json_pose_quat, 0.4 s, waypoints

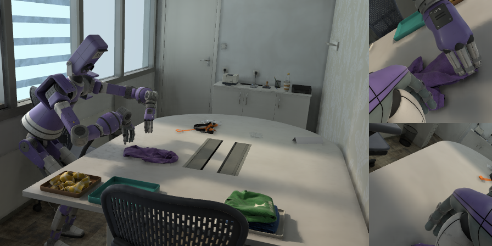R 446 -18 62, -1 -3 -100, 0 100 -3, 34, tips 15 23 124, 21 71 126, 4 71 125, -12 72 122. L 540 104 113, -1 7 -100, -21 97 7, 28, tips 15 -25 124, 21 -68 125, 4 -69 125, -13 -69 122. Base. Camera 1195 -2109 782, -18 95 -26, 98 20 6
{"right": {"position": [0.446, -0.018, 0.062], "rotation": [0.003, 0.001, -1.000, 0.014], "gripper": 0.034, "thumb": [0.015, 0.023, 0.124], "index": [0.021, 0.071, 0.126], "middle": [0.004, 0.071, 0.125], "ring": [-0.012, 0.072, 0.122]}, "left": {"position": [0.540, 0.104, 0.113], "rotation": [0.001, 0.108, -0.994, -0.033], "gripper": 0.028, "thumb": [0.015, -0.025, 0.124], "index": [0.021, -0.068, 0.125], "middle": [0.004, -0.069, 0.125], "ring": [-0.013, -0.069, 0.122]}, "base": [0.000, 0.000, 0.000]}

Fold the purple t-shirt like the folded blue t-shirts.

{"right": {"position": [0.450, -0.015, 0.018], "rotation": [0.000, 0.062, -0.998, 0.001], "thumb": [0.015, 0.022, 0.124]}, "left": {"index": [0.021, -0.068, 0.126], "middle": [0.004, -0.068, 0.125]}}
